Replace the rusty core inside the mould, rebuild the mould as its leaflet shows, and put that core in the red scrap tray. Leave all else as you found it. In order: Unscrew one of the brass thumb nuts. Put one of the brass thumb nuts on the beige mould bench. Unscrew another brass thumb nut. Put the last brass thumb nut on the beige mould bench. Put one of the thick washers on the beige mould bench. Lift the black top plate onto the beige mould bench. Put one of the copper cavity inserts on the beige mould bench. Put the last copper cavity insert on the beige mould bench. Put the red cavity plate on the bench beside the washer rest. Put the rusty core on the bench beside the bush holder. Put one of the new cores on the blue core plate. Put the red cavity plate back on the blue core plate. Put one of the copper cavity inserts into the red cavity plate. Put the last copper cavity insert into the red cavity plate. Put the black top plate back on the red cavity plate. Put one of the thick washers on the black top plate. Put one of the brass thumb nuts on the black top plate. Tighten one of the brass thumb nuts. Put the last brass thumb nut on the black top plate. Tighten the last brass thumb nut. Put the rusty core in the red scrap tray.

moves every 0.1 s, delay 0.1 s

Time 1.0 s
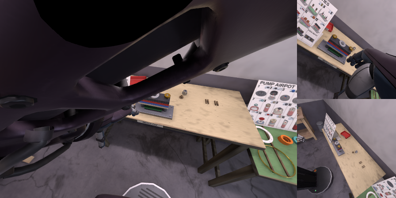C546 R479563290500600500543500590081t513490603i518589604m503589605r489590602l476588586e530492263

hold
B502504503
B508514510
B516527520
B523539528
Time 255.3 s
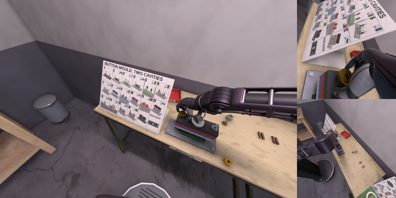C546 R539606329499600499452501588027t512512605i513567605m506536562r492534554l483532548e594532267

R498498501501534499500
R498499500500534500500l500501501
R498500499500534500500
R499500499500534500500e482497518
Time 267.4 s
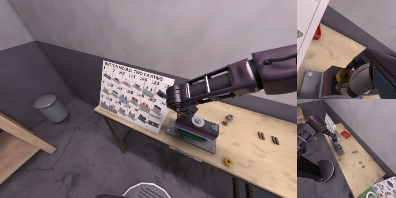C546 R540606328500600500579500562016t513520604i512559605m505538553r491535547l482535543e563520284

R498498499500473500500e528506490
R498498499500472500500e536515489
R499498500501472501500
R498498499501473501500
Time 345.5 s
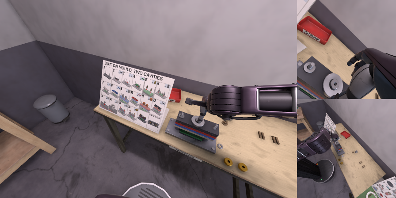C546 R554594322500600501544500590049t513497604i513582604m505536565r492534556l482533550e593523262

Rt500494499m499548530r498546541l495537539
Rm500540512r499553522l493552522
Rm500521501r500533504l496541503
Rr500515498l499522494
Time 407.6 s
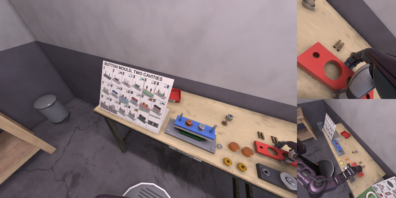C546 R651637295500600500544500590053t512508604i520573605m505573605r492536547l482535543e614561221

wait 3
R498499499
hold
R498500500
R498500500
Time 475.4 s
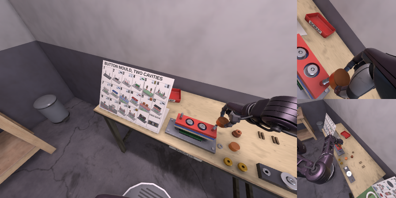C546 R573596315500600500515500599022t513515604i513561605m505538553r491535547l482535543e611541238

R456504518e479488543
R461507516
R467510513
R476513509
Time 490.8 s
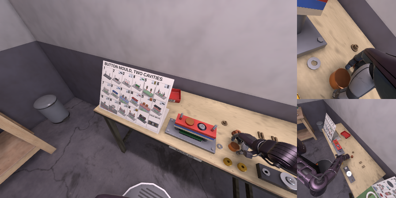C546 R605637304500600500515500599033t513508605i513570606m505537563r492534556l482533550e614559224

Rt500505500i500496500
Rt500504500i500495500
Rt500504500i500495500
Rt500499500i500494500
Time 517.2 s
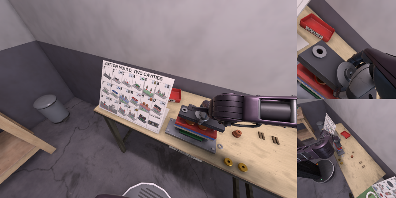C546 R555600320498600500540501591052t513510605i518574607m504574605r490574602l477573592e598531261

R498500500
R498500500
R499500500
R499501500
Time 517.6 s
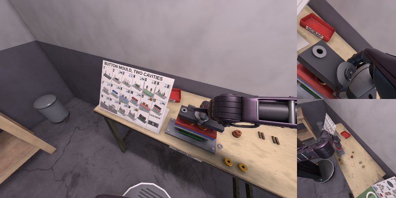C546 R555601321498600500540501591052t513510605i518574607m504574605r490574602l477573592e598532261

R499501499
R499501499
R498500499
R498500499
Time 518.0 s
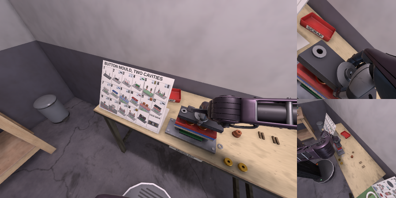C546 R555602321498600500540501592052t513510605i518574607m504574605r490574602l477573592e598533262

R499500499
R499500499
R499500500
R498501500
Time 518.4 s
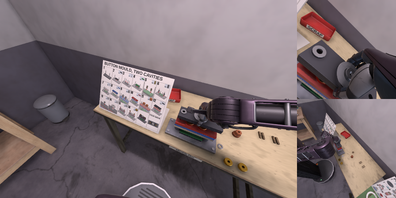C546 R555603321498600500540501591052t513510605i518574607m504574605r490574602l477573592e598533262

R498501499
R498501499
R499501499
R499501499
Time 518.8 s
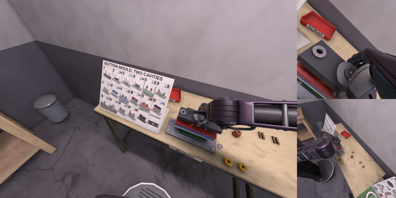C546 R555604321498600500540501591052t513510605i518574607m504574605r490574602l477573592e598534263

R499500499
hold
hold
hold
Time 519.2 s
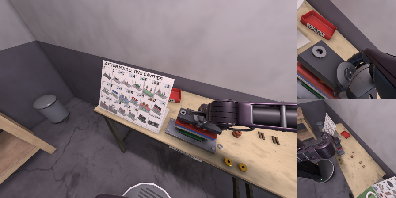C546 R555605320498600500540501591052t513510605i518574607m504574605r490574602l477573592e598535263

hold
R498498499
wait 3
R498498500
hold
R498499500
hold
R499500499
hold
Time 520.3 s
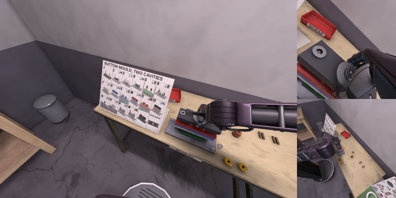C546 R555606321498600500540501591052t513510605i518574607m504574605r490574602l477573592e598535263

R499500499
hold
R499499499
R499499499
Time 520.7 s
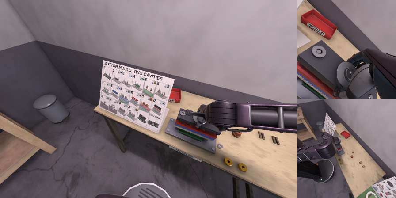C546 R555606321498600500540501591052t513510605i518574607m504574605r490574602l477573592e598536263

R499500499
hold
R499500499
R499501500
hold
R498502499
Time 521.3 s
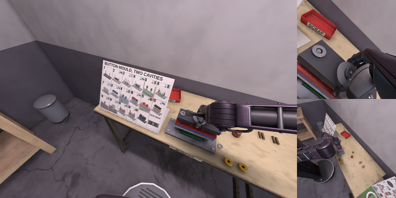C546 R555607321498600501540500591052t513510605i518574607m504574605r490574602l477573592e598536263

R499498500
hold
Rm499480497
hold
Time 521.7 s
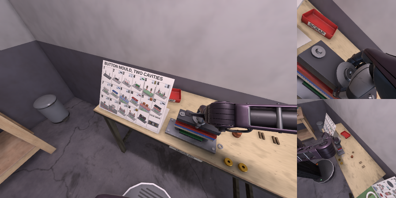C546 R555607320498600500540501592052t513510605i518574607m504574605r490574602l477573592e598536263

hold
hold
R500497499
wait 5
R499496500501500501500
hold
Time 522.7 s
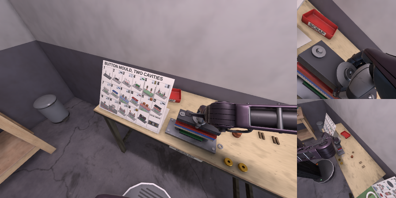C546 R555607320498600500540501592052t513510605i518574607m503574606r490574602l477573592e599536263

R499497500501500501500
hold
R499497500
hold
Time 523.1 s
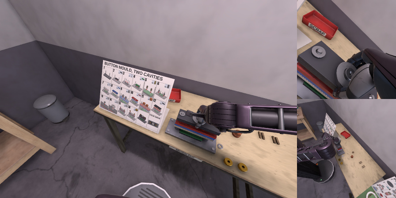C546 R555607321496600501540501592052t513510605i517574607m502574606r490574602l477573592e599537263

hold
hold
R499499499
hold
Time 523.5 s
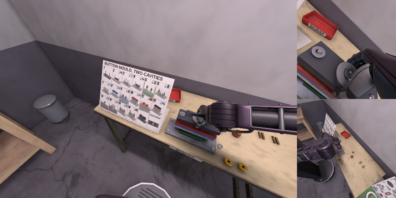C546 R555607321496600501540501592052t513510605i517574607m502574606r490574602l477573592e599537263

R499500499
R499500500
R499501499
R499501499t500540487i500486500m502480496
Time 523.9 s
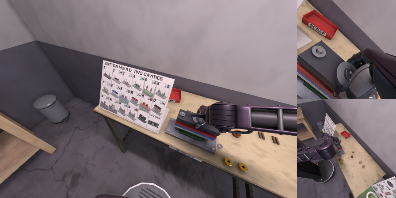C546 R555608321496600501540501592052t513510605i517574607m502574606r490574602l477573592e599537263

R499501499
R499501500
hold
R498500500
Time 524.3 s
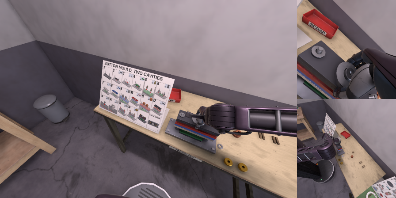C546 R555609321496600501540501592052t513510605i518574607m504574606r490574602l477573592e599538263

R499500499
R499501499
R499500500
R498500500
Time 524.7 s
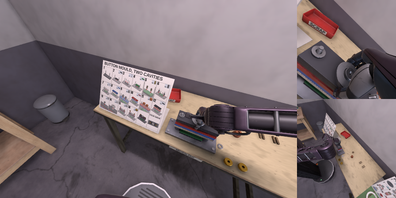C546 R555610321496600501540501592052t512510605i518574607m504574606r490574602l477573592e599539263

hold
R498500500
R499500500
R499500500
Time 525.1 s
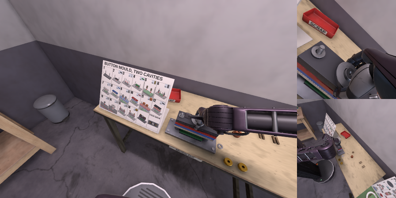C546 R555611321496600501540501592052t512510605i518574607m504574606r490574602l477573592e599539264

R499500499
R499500499
R499501499
R499502499
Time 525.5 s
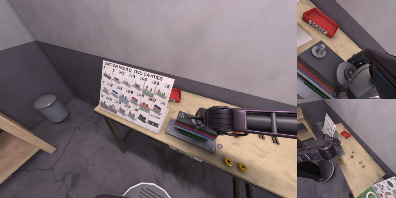C546 R555611321496600501540500592052t512510605i518574607m504574606r490574602l477573592e599540264

R499503499
R499503499
R499498500500500500500
Rt502540487r500492500
hold
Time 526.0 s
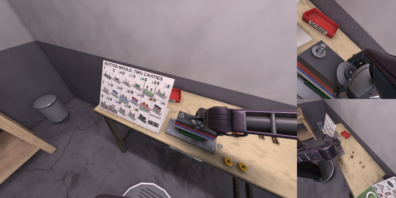C546 R555611321497600502540500592052t512510605i518574607m504574606r490574602l477573592e599540264

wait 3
R499499499499500500500
R498500499
R498501499
hold
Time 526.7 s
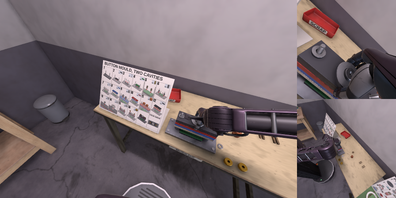C546 R555611321497600501540500592052t512510605i518574607m504574606r490574602l477573592e599540264

R498502499
hold
hold
hold
hold
R499498500500500500500
hold
hold
hold
R499498500
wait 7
R499500499t502533491i499488500m500484496r501494500
R499501499t500513498i500496500m500494499r500498500
R498502499499500501500t500499500i500501500m500501500r500501500l500501500
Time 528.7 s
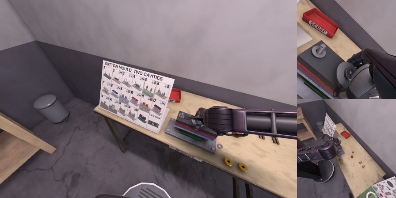C546 R555611321497600502540500592052t513510605i517575607m504574606r490574602l477573592e599540264

Rt500497500i500503501m500503501r500503500l500503499
R498502499t500496499i500504500m500504500r500504500l500504499
Rt500498500i500502500
Rt500506500i500504499m500500499r500499500
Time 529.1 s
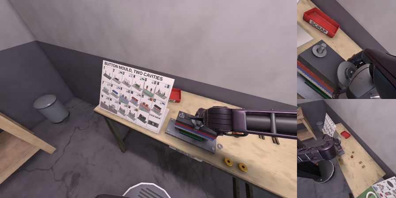C546 R555612321496600501540501592060t513506604i518579607m504578606r490578602l477576591e599540264

Rt501519498i500497500m500495499
Rt502529495i500488501m500491499
Rt503535490i499484501m500490499
Rt502523495i500491501m500493499r500496500
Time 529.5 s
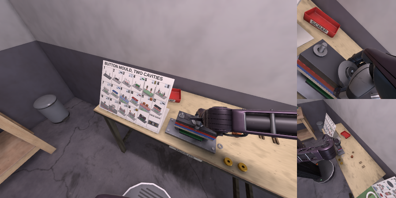C546 R555612320496600501539501592053t513512604i517578607m503577605r490577602l477577591e599541264

Rt500508499i500497501m500497500r500498500
Rt500498500i500501500m500501500r500501500l500501500
Rt500497500i500503500m500503500r500503500l500503499
Rt500496500i500504499m500505500r500506500l500504498
Rt500485500i500507498m500507500r500506500l500507497
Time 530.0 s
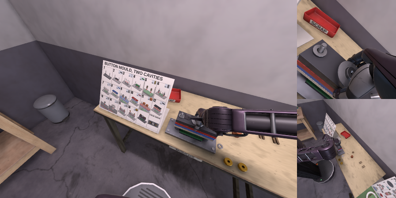C546 R555612321496600501540501592060t513508604i518581607m503579605r490579602l477579590e599541264

Rt500485500m500504500l499505498
Rt500491500i500504499
Ri500499500
Rt500501500i500496501
hold
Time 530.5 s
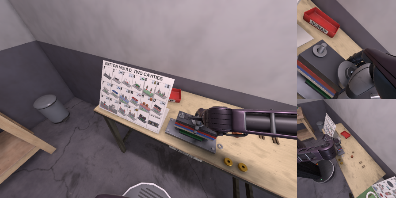C546 R555612321496600501540501592078t513494605i518586605m503584605r490584602l476584588e599541264

hold
hold
R499494500
R499488500
R499480500
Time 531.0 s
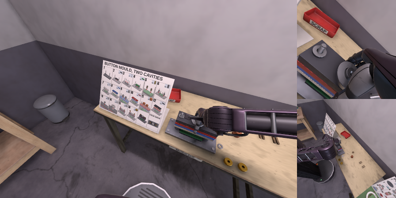C546 R555611321496600501540501592077t513495605i518584606m503584605r490584602l476584588e599540264

R499475499
R505470497500501499500
R514469494
R525476489500501499500
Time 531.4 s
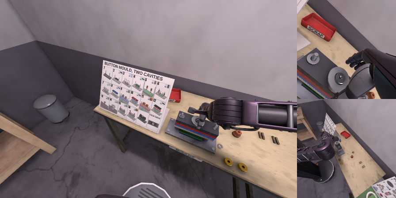C546 R556601320496600501540501592077t513495604i518584606m503584605r490584602l476584588e600535261

R532486486500502498500
R535494484e516499465
R534497483499502498500
R531498485
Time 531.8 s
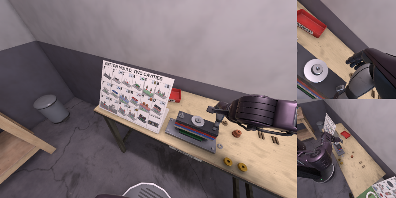C546 R568596315498600501542500591077t513495604i518584606m503584605r490584602l476584588e605532249

R527499487499502498500
R521499490
R514499493
R507500496
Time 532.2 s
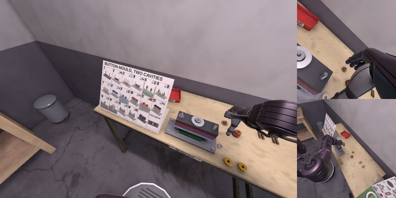C546 R579596310499600500544500590077t513495604i518584606m503584605r490584602l476584588e609534238

hold
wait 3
R499499500
R499499501
hold
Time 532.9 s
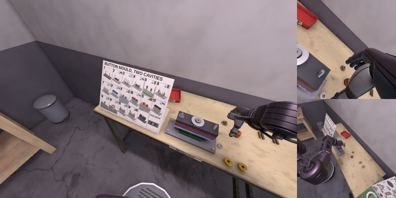C546 R580596309500600500544500590077t513495604i518584606m503584605r490584602l476584588e610535236

hold
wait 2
Ri499501500m500494500r500499500
Rt500498500i498503499m500479495r500485499l501493503
Rt500496499i496504498m501461479r500460486l503470503
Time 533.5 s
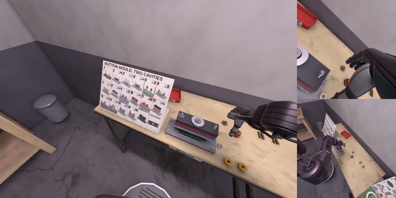C546 R580596310500600500544500590075t513495604i517585606m503580605r490583602l476584588e610535236

Rt500495499i496504499m502463465r502454465l506452486
Rm501477466r502471459l505460464
Rr502490473l503482462
Rl501497479
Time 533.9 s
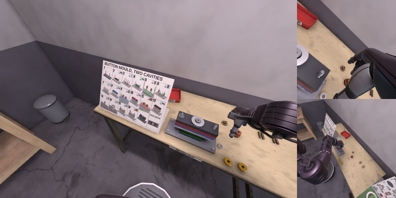C546 R580596310500600500544500590061t513490603i513588604m505537568r491534564l482532565e610535236

Rm500500497r500500498
Rr500500496l500501497
Rr500501497
R500500499t500502501i500498501r500500498
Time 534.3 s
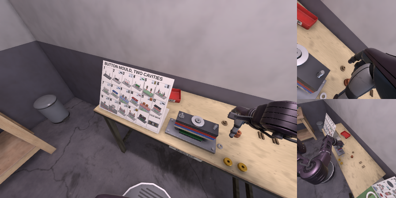C546 R580596310500600500544500590061t513489603i513589604m505537563r492534557l482533551e610535236

R503502498r500500499
R508504495t500505501i500495501
R513507493i500496501
R517511492t500505500i500493498
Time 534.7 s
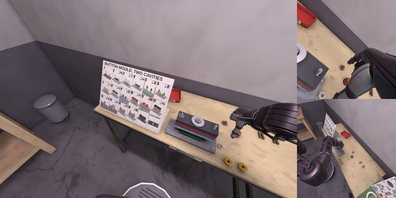C546 R582597308500600500544500590055t513493604i513585605m505537563r492534556l482533550e611536234

R518516492t500506497i500494497
R516523494t500509501i500491501m500500499r500500499l500500499e506522487
R510533496t500500499i500500499
R504541498t500503497i500492489
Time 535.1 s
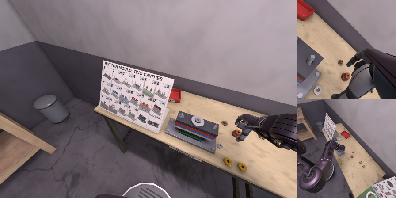C546 R589604306500600500544500590043t513501604i513576604m505537562r492534555l482533550e613541229

R501545498t500508489i500492487
R499545498t500510488i500492491r500500501l500500501e502527505
R499543498t500509491i500498497m500500501
R499541499t500506495i500496499
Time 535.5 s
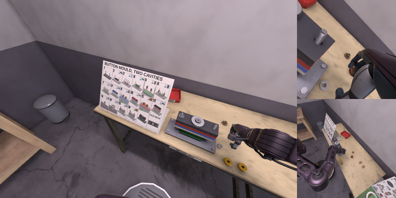C546 R590621305500600500544500590029t513510593i513567592m505537562r492534555l482533550e614551230

R499538500t500503500i501491498m500500499r500500499l500500499
R499534500t500498500i500498500m500499500r500500499l500499500
R499529500t500502499i500498499
R498523499t500502499i499503500m500500501
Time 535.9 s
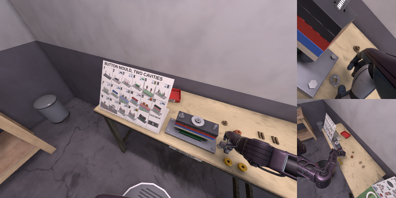C546 R590635305500600500544500590024t513513591i514562591m505536562r492534555l482533550e613559233

R498516500e499514501
R498511500i500502501
hold
hold
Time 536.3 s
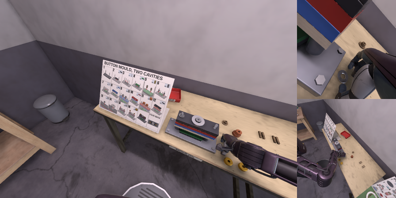C546 R590641305500600500544500590022t513515590i514564591m505537563r492534555l482532550e613563235

hold
R498501500
R498502501
hold
hold
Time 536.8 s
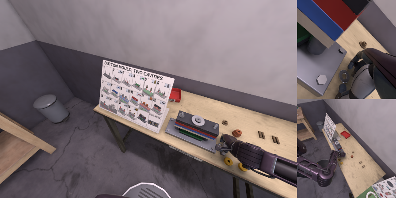C546 R589641305500600500544500590022t513515590i514564592m505537563r492534555l482532550e613564235

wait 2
R499500500
R499501500
hold
R499501500
R500501500
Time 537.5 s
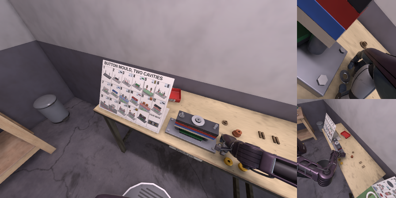C546 R589642305500600500544500590022t513515590i514564592m505537563r492534555l482532550e613564235

R500501501
R499501501
R499501500
R499502500
hold
